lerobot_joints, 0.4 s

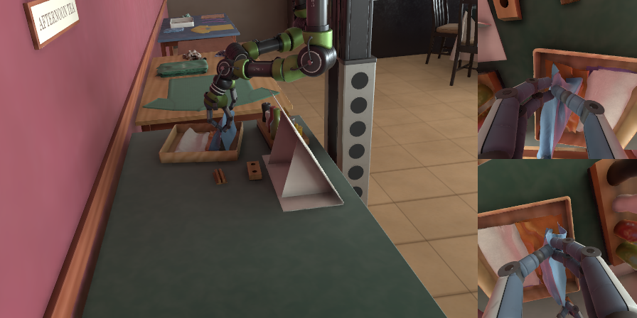R joints -18 -24 110 -23 -58 -139, 338 -169 133, -8 1 -100, -96 27 8, 0, tips 0 -14 144, 12 -2 144, -12 -3 145. L joints -38 -9 95 -19 -56 -146, 387 14 119, -8 1 -100, 98 -18 -8, 0, tips 0 0 143, 12 -16 144, -12 -11 146. Torso joints 840. Base. Camera 450 1635 743, -7 -90 -42, -99 11 -7
{"right_j1.pos": -18.2, "right_j2.pos": -24.3, "right_j3.pos": 110.0, "right_j4.pos": -22.9, "right_j5.pos": -57.7, "right_j6.pos": -138.7, "right_grip.pos": 0, "right_thumb_x.pos": 0.0, "right_thumb_y.pos": -14.3, "right_thumb_z.pos": 143.7, "right_index_x.pos": 11.5, "right_index_y.pos": -2.1, "right_index_z.pos": 144.3, "right_middle_x.pos": -11.5, "right_middle_y.pos": -2.9, "right_middle_z.pos": 144.8, "left_j1.pos": -37.8, "left_j2.pos": -8.5, "left_j3.pos": 95.0, "left_j4.pos": -18.9, "left_j5.pos": -55.5, "left_j6.pos": -146.3, "left_grip.pos": 0, "left_thumb_x.pos": 0.0, "left_thumb_y.pos": -0.5, "left_thumb_z.pos": 142.7, "left_index_x.pos": 11.5, "left_index_y.pos": -16.4, "left_index_z.pos": 143.9, "left_middle_x.pos": -11.5, "left_middle_y.pos": -10.5, "left_middle_z.pos": 146.5, "t1.pos": 840.3, "forward.pos": 0.0, "left.pos": 0.0, "turn_left.pos": 0.0}

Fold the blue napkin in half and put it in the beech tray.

{"right_j1.pos": -16.8, "right_j2.pos": -26.7, "right_j3.pos": 110.0, "right_j4.pos": -20.5, "right_j5.pos": -57.7, "right_j6.pos": -140.9, "right_grip.pos": 0, "right_thumb_x.pos": 0.0, "right_thumb_y.pos": -0.5, "right_thumb_z.pos": 137.9, "right_index_x.pos": 11.5, "right_index_y.pos": -10.9, "right_index_z.pos": 139.5, "right_middle_x.pos": -11.5, "right_middle_y.pos": -14.0, "right_middle_z.pos": 139.2, "left_j1.pos": -40.9, "left_j2.pos": -9.0, "left_j3.pos": 93.8, "left_j4.pos": -18.1, "left_j5.pos": -58.1, "left_j6.pos": -143.5, "left_grip.pos": 0, "left_thumb_x.pos": 0.0, "left_thumb_y.pos": -14.3, "left_thumb_z.pos": 134.7, "left_index_x.pos": 11.5, "left_index_y.pos": -12.5, "left_index_z.pos": 142.9, "left_middle_x.pos": -11.5, "left_middle_y.pos": 6.4, "left_middle_z.pos": 139.4, "t1.pos": 840.3, "forward.pos": 0.0, "left.pos": 0.0, "turn_left.pos": 0.0}
